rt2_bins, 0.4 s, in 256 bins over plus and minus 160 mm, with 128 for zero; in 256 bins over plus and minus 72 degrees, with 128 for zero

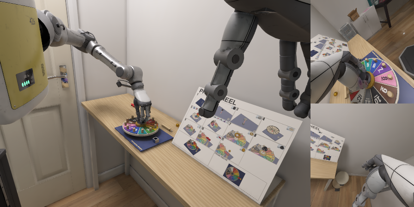R 515 -333 438, 0 0 -100, 100 0 0, 104, tips 9 -10 133, 25 112 135, 7 113 135, -11 113 131. L 445 339 83, 0 1 -100, -43 90 1, 24, tips 15 -31 134, 25 -69 136, 6 -74 135, -11 -45 64. Base. Camera 359 -524 519, 17 91 -38, 99 -16 5

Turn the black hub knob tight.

0 128 129 128 128 128 128 0 128 128 128 128 128 128 128 128 128 128 128 128 128 127 128 128 128 45 232 128 126 128 128 129 127 128 129 128 128 128 127 128 128 128
